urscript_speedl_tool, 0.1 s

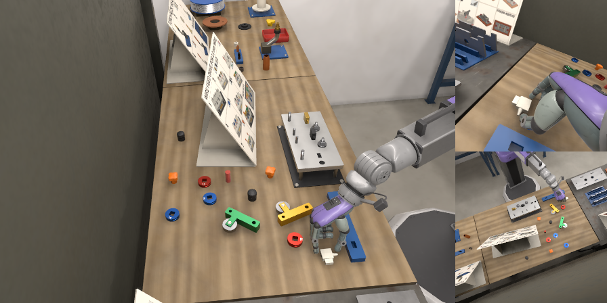R 211 816 538, 3 93 -38, -100 0 -8, 20, tips 15 21 122, 15 74 123, 7 36 87, -8 31 78, -18 32 70. Base. Camera 834, -3 67 75, 100 5 0

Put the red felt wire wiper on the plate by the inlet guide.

speedl(in_tool([-0.006, 0.000, -0.003, -0.07, 0.66, -0.03]), a=5)
rq_move(201)
set_thumb([0.000, 0.000, 0.000])
set_index([0.000, 0.000, 0.000])
set_middle([0.000, 0.000, 0.000])
set_ring([0.000, 0.000, 0.000])
set_little([0.000, 0.000, 0.000])
set_base([0.000, 0.000, 0.00])
